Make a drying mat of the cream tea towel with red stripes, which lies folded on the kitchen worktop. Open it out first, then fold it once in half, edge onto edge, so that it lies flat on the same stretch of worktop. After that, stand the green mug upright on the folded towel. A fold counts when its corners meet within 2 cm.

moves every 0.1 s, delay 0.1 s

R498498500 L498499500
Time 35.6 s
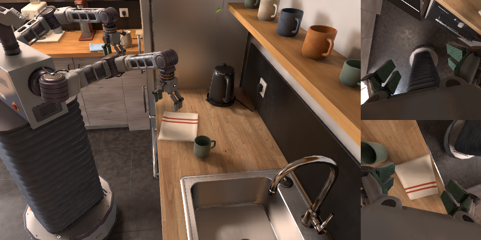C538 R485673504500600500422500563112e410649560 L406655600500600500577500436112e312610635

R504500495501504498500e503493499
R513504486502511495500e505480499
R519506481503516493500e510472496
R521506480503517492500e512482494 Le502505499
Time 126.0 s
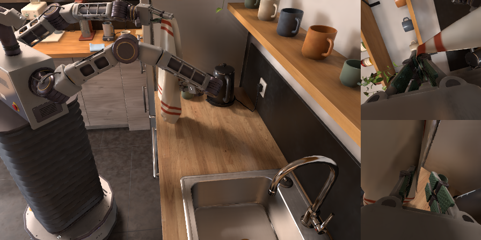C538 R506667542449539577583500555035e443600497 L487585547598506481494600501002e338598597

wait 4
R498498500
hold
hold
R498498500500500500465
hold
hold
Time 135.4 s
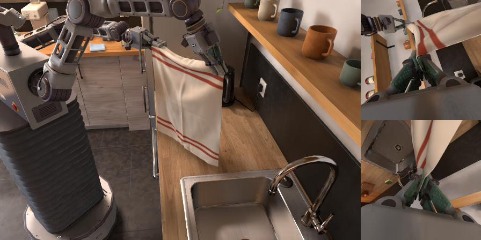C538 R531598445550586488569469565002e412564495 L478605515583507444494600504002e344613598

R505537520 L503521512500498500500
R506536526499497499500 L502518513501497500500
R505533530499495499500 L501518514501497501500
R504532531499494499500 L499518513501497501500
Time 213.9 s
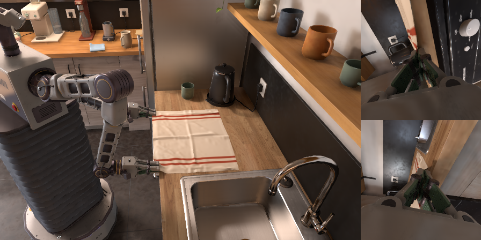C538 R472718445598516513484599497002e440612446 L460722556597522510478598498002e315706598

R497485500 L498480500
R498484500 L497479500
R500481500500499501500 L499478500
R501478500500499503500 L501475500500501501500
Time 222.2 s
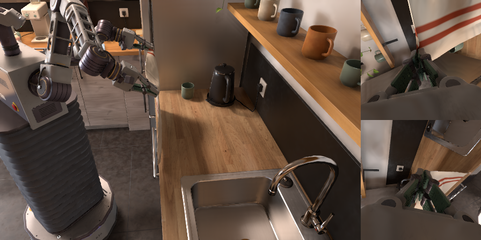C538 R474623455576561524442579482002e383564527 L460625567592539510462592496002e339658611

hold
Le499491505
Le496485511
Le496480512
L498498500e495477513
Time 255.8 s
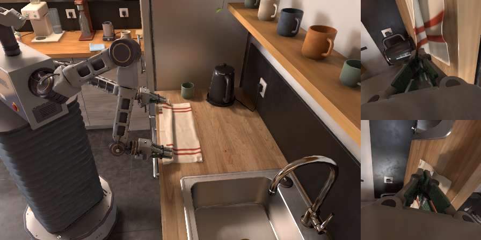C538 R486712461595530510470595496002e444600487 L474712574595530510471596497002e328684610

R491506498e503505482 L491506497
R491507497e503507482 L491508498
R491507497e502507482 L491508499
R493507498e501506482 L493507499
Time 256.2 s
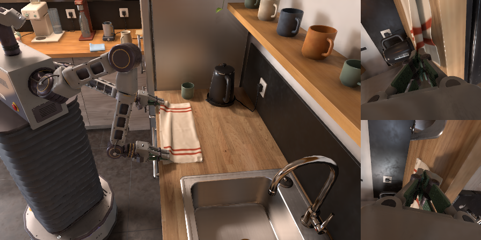C538 R483715460595530510470595497002e445602479 L471715573595530510471596497002e326686611

R495506499e501505484 L495506499
Re501503492
hold
hold
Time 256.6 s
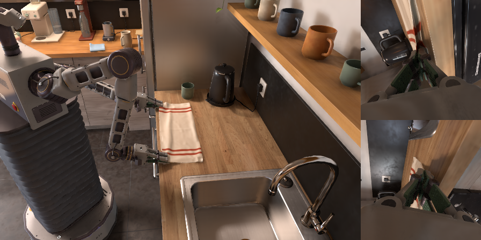C538 R481718459595530510470595497002e446604473 L470718573595529510471596497002e324688611

hold
hold
hold
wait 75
R498498500500500500515 L498498499500500500515
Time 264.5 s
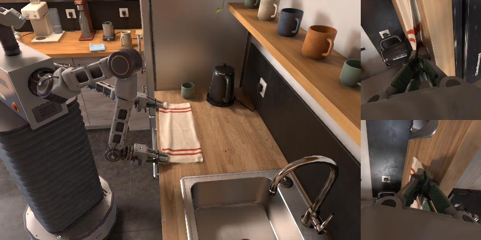C538 R481718459595530510470595497002e446604473 L470718573595530510471596497002e324688611

R498496500e498497496 L498496500
R499494500e496494492 L498494500
R498495500e496495491 L497497500
R495497499e497498490 L496498499
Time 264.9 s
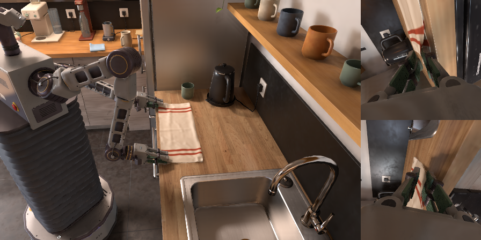C538 R481717460595530510470595497017e445602472 L470717573595529510471596497017e324687611

R492498499e498500489 L492498499
R489498499e498501487 L488498499
R485498499e497502484 L485499499
R482499498e498504486 L483500499
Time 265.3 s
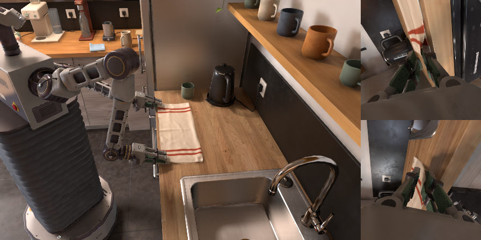C538 R478717459595530510470595496017e444602467 L467717572595530510470595497017e322688613

R481499498e497505484 L481500498
R480499498e497505482 L479500498
R478498498e498505487 L478499498
R479496498e500505494 L479496498
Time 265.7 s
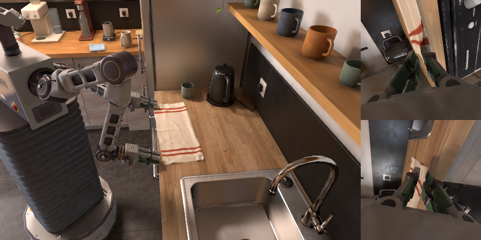C538 R470717458595531510470595496017e442603460 L459717572595530510471596497017e317690616

R486496498e501504500 L486497499
R494497499e501502501
Re500501499 L499499499
hold
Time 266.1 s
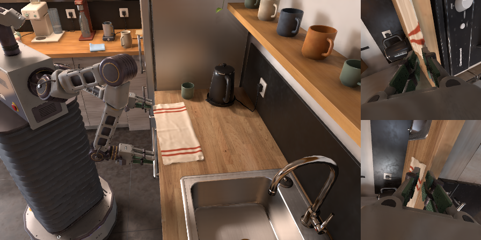C538 R464716458595530510470595496017e443604459 L453717571595530510471596497017e313691619

R500497500499499500540 L498498499
R505487499495495502540 L495497499
R510477499490491504540 L491495499
R513475502488488504540 L487494499
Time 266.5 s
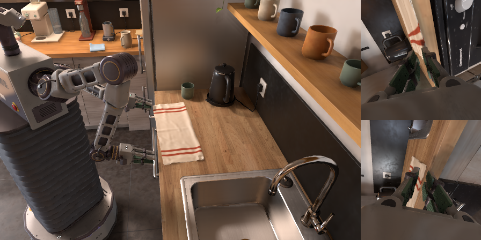C538 R466715458594532512469595492025e442601462 L453717571595530510470596497017e313691619

R514479505488488504500 L485494498
R515484508488488505500 L482493496
R516488510488488505500 L480492495
R516491512488488505500 L479492496
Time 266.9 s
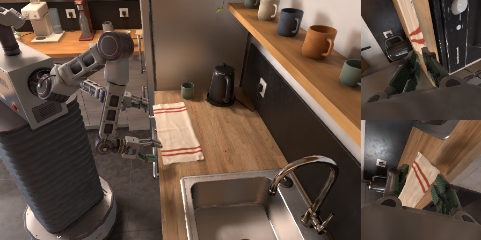C538 R472706460588542522466589470065e438589480 L447714570595530510471596497017e309692622

R515492514488488505500 L480491496
R514492515488488504500 L482492496
R513492516488487504500 L484493497
R514493519488487505500 L487495498
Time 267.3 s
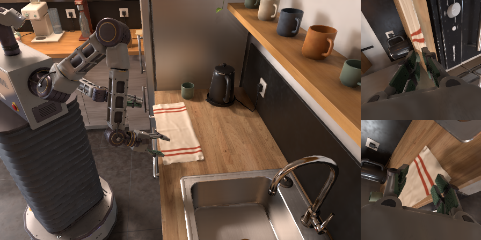C538 R480703466580552529467579448065e433584496 L439712568595530510471596497017e304692625

R515494523488488505500e484494534 L490495498
R515495530488488505500e481495535 L494497499
R515495535488488505500e480497537
R514496538487488504500e480499536
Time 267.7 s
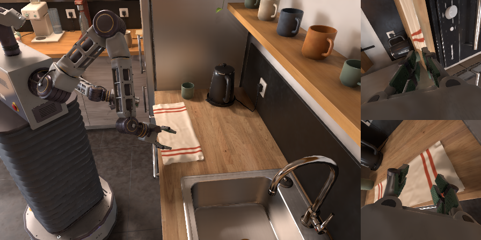C538 R487702476569564533473565429065e427581511 L435710567595530510471596497017e302693626

R513497539488488504500e480500534
R512498540488488505500e480502531
R513498539488488505500e482504528
R513497539488488505500e483505526
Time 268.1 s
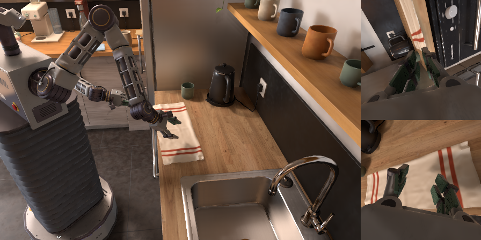C538 R493701494558575532484549414065e417581525 L435710568595530510471596497017e302693626

R513497539488487505500e485507524
R512498539488487504500e488510522
R512501539488488504500e490513522
R513504542488488505500e492518524
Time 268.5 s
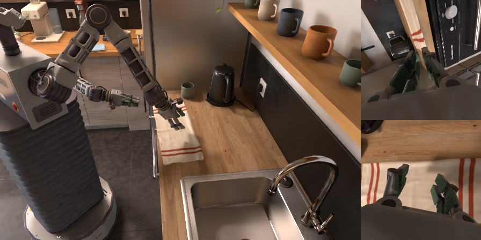C538 R500701511547584527498532405065e410584536 L435710567595530510471596497017e302693626

R513506545488488505500e494524526
R512508546488488504500e495528526
R511511545488488504500
R510514541489488504500
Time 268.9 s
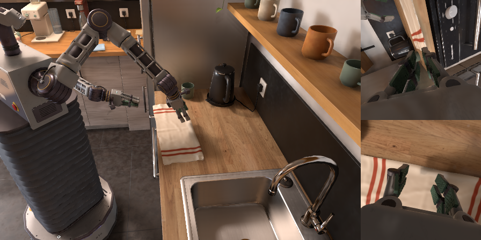C538 R506705530536592518514514402065e407593547 L435710567595530510471596497017e302693626

R509516536490490504500
R506518523494493502500
R502519511497496501500
R501516504
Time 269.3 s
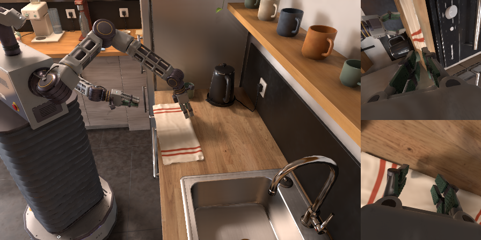C538 R510713546528596509528501404065e407606554 L435710568595530510471596497017e302693626

R500512502 L498498499
R499506501500499499500
hold
R498498500500500500500
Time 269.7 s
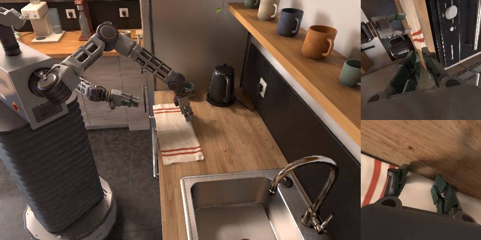C538 R511719547528596509530500405065e409610555 L435710567595530510471596497017e302693626

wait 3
R498499500
R499500500
hold
R499501500
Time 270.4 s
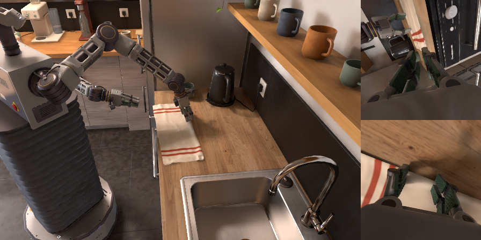C538 R511719547527596509530500405065e409610555 L435710567595530510471596497017e302693626

R500501500
R501501500
R503500500500501500500
R505500500
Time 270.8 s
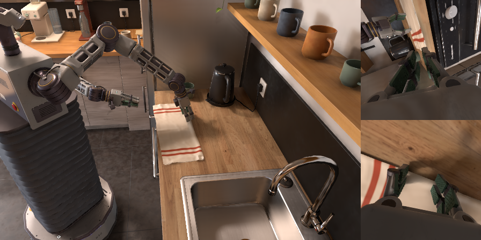C538 R511719547527596509530500405065e410611555 L435710567595530510471596497017e302693626

R507500500500501499500
R508499499
R508499499500501499500
R509499499500502499500
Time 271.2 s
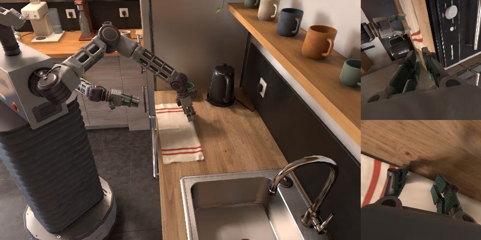C538 R515719547527596508528500404065e412613554 L435710567595530510471596497017e302693626

R509498500
R508498500
R507498500500501500500
R506498500
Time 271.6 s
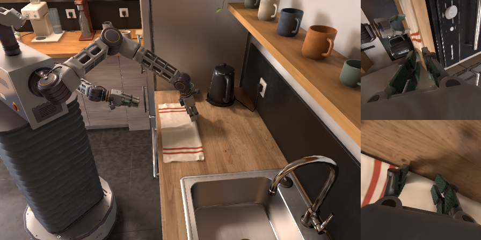C538 R519719547527596508526500403065e415615553 L435710567595530510471596497017e302693626

R503498499
hold
R499498500
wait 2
R499499500
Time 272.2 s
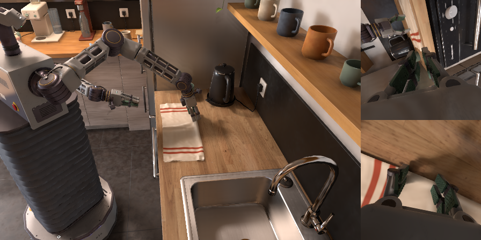C538 R520719547527596508526500403065e415615553 L435710567595530510471596497017e302693626

R499500500
R500500500500501499500
R500501500
R500501500500501500500
R500501500500502500500
R501501500500503500500
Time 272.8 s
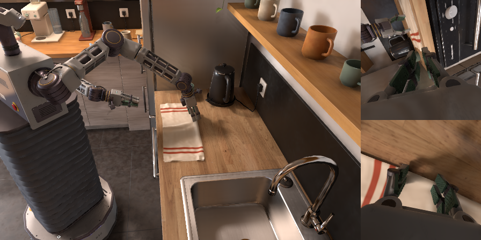C538 R521719547528596507525500403065e416616553 L435710567595530510471596497017e302693626

R500501500500503500500
R500500500500502499500
R500501500500502499500
R500501500
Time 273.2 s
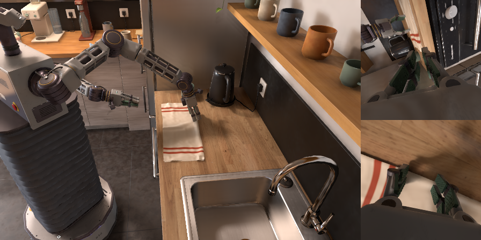C538 R522719547528596506521500402065e416617553 L435710567595530510471596497017e302693626

hold
hold
R498490500
R498480501500499499500
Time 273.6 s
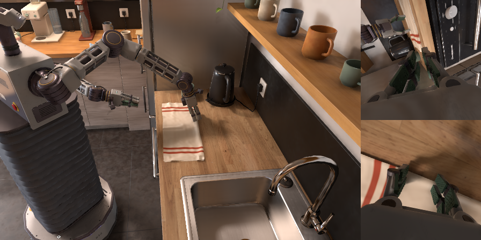C538 R522719547528596506520500402065e416617553 L435710567595530510471596497017e302693626

R498472501500498499500
R496468501
R495464504500498500500
R494462510500496499500
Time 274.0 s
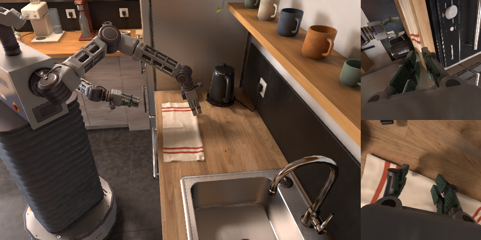C538 R521707548529596507522500402065e412612554 L435710567595530510471596497017e302693626

R491464520500493498500
R487467531501489498500
R485472539501487498500
R483477544501487498500
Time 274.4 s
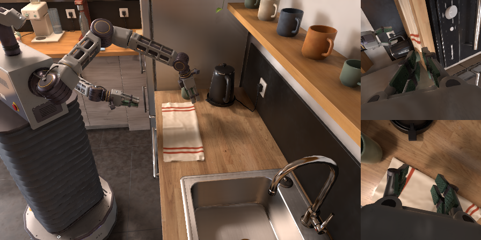C538 R517693559530595512534500406065e405605555 L435710567595530510471596497017e302693626

R483481546501487498500
R485484545501488498500e489498504
R486490542501489498500e493500503
R488495539501490498500
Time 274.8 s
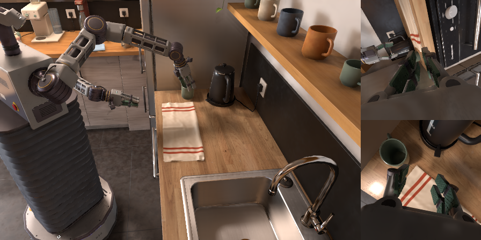C538 R511686579530594518552500414065e397602558 L435710567595530510471596497017e302693626

R490498534501492498500
R491498531501493498500e501502501
R492499526501494499500e505498497
R493498522501495499500e506500498
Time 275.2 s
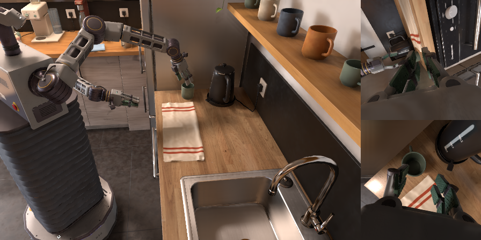C538 R507686593530593523562499421065e394603559 L435710567595530510471596497017e302693626

R496498513501497499500e504503500
hold
hold
R498498499
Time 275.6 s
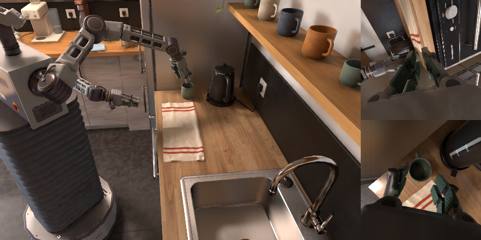C538 R506686598530592524564499423065e395602558 L435710567595530510471596497017e302693626

hold
hold
R498499500500500500540
R498500500
R498504501
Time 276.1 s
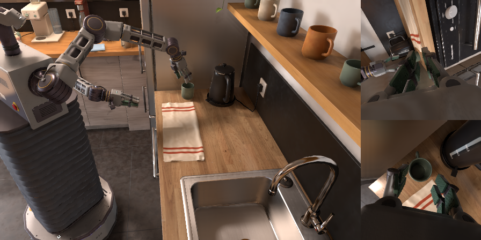C538 R506686598530592525564499423071e395602558 L435710567595530510471596497017e302693626

R499509502
R503517504
R506523505
R508529506
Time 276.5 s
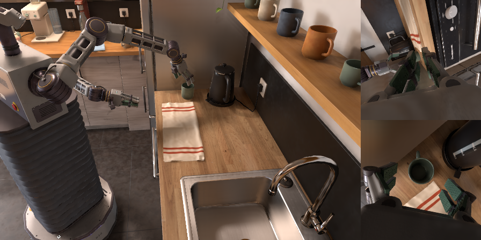C538 R507692600530592524564499423105e397604559 L435710567595530510471596497017e302693626

R508531507
R508530508
R508526507
R506522506
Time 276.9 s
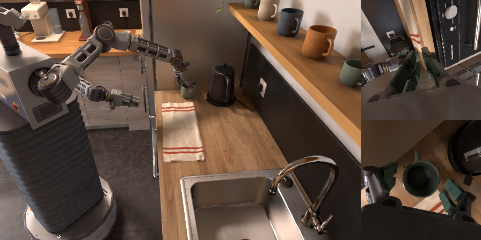C538 R512706603530592524564499423105e403614560 L435710567595530510471596497017e302693626

R504517505
R502508503
hold
R498498499
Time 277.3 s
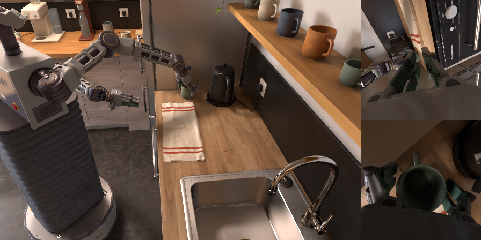C538 R514713605530592524564499423105e407620560 L435710567595530510471596497017e302693626

hold
hold
hold
R498498500500500500460
R498498500500500500460
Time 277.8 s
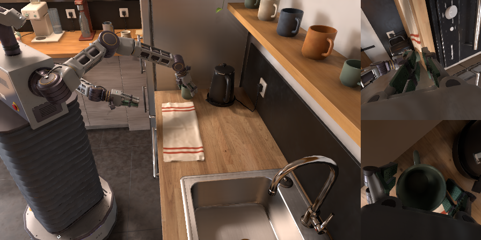C538 R514713605530592525564500423105e407620560 L435710567595530510471596497017e302693626

R498497499500500500460
hold
hold
hold
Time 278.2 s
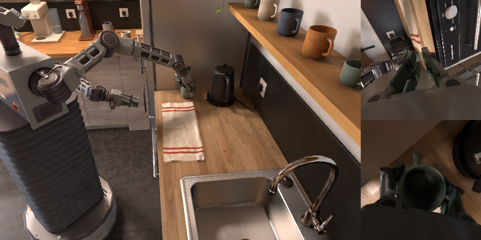C538 R514713605530592524564500423080e407620560 L435710567595530510471596497017e302693626

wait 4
R498496500
hold
hold
R496482491
R494469481
R492472470500502500500
R490485462500504500500
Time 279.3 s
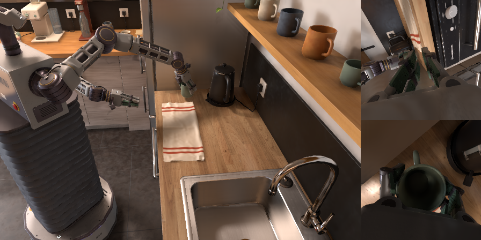C538 R513705600530592525564500423080e405615559 L435710567595530510471596497017e302693626

R490493459500505500500
R491496459500505500500e496484495
R491498459500506500500e498485494
R490498459499506500500e499487494
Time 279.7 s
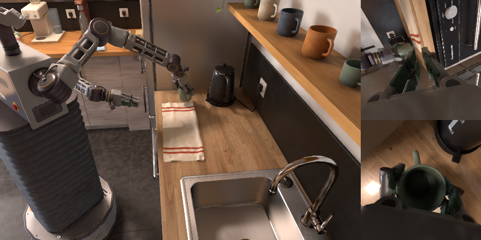C538 R509704582532592523558500418080e401605558 L435710567595530510471596497017e302693626

R489497460499505501500e499489494
R490497459500505500500
R490497458500505500500
R490497459500505500500
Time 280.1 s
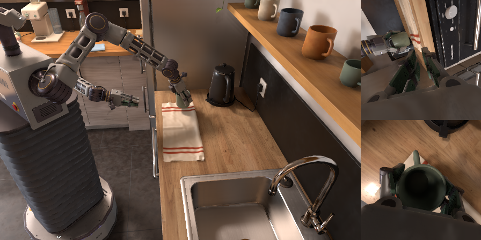C538 R505704562534592520550500414080e399596553 L435710567595530510471596497017e302693626

R491498459500506500500
R491500461499506501500
R492505468
R494510476500501500500
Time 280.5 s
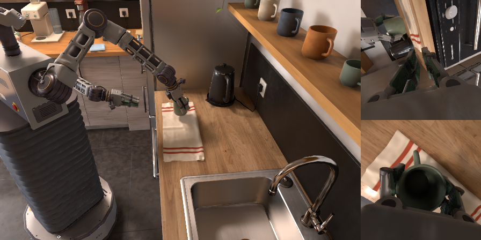C538 R502704547535592517544500410080e400592550 L435710567595530510471596497017e302693626

R495511484
R496508490
R497507495
R497507498
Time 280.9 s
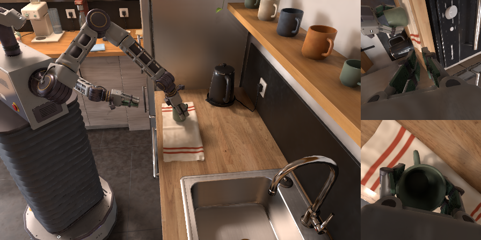C538 R501710541535592517544500410080e404592547 L435710567595530510471596497017e302693626

R498503499
hold
hold
hold
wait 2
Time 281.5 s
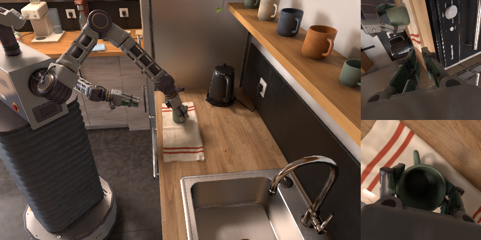C538 R501712540535592517544500410080e405593547 L435710567595530510471596497017e302693626

hold
R498498501
hold
R498498500
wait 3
R498499499
hold
R498497500
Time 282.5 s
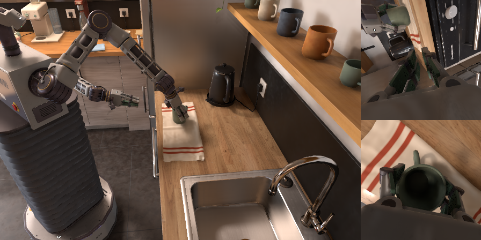C538 R501712541535592517544500410080e405593547 L435710567595530510471596497017e302693626

hold
hold
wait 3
R499498499500500500525
hold
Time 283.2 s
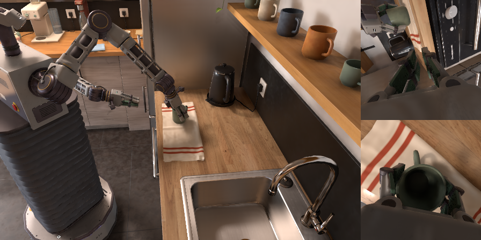C538 R501712541535592517544500410080e405593548 L435710567595530510471596497017e302693626

hold
hold
R498499500
hold
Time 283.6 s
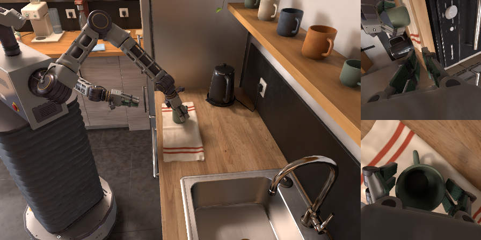C538 R501712541535592517544500410106e405593547 L435710567595530510471596497017e302693626

hold
hold
R496490499
R493482497
R490475496
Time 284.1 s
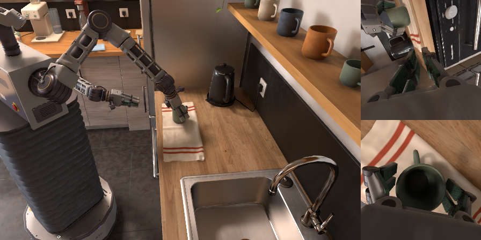C538 R501711541535592517544500410106e404592548 L435710567595530510471596497017e302693626

R489471495
R486466492
R482463488
R478464482500501500500e476477489
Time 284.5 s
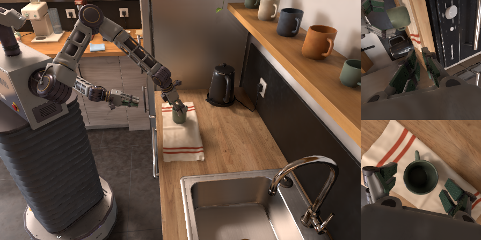C538 R496699538535592517544500410106e396586547 L435710567595530510471596497017e302693626

R475467478e480467475
R474470476e482466469
R474472475e480472472
R476476477e481478475
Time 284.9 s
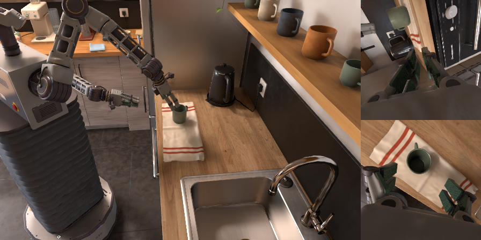C538 R486685530536592517543500410106e386572537 L435710567595529510471596497017e302693626

R479479481e482485483
R483483485
R487487488e489494493
R492492493e495495493
